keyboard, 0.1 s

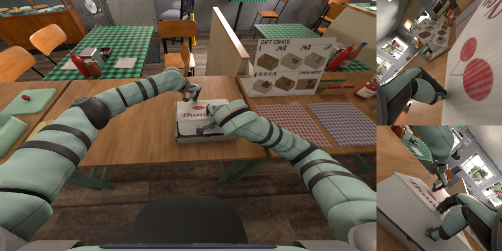R 86 393 299, -1 99 14, -7 -14 99, 46, tips 12 10 104, 17 68 105, 4 69 105. L 37 458 484, 8 99 7, -77 11 -63, 0, tips 10 -35 104, 16 -39 104, 3 -40 105. Base. Head 0 47. Camera 543, 0 82 57, 100 0 0

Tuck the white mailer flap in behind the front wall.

R> middle -1 0 0
